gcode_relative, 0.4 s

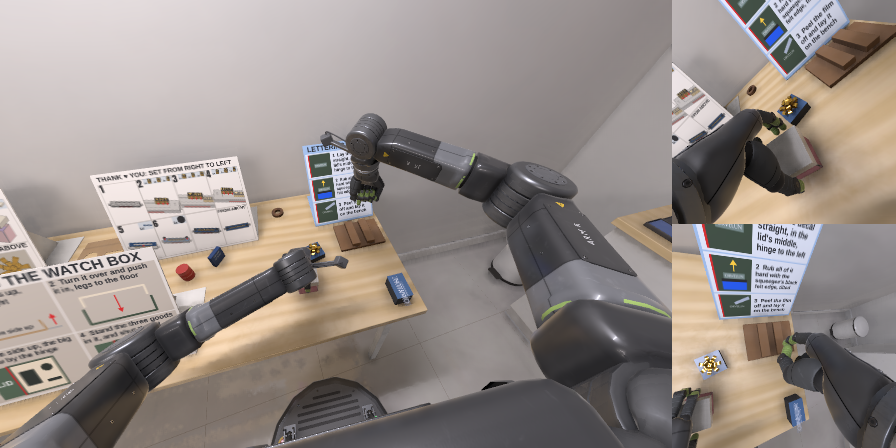R 519 -164 216, -33 27 -91, 70 -58 -42, 0, tips 33 78 95, 29 110 121, 5 41 64, -10 38 59, -22 37 55. L 432 3 60, 0 1 -100, -100 1 0, 83, tips 15 3 124, 24 -96 125, 6 -95 125, -10 -41 64, -21 -39 58. Base. Camera 71 -17 655, 67 -13 -73, -20 -98 0

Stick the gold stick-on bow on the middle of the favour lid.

T2 G91 G1 X15.0 Y-5.1 Z38.6 A0.0 B0.1 C-4.6 S82.8
T2 M100 (ring) 0.1 0.4 1.2
T2 M100 (little) -0.5 -0.5 1.0
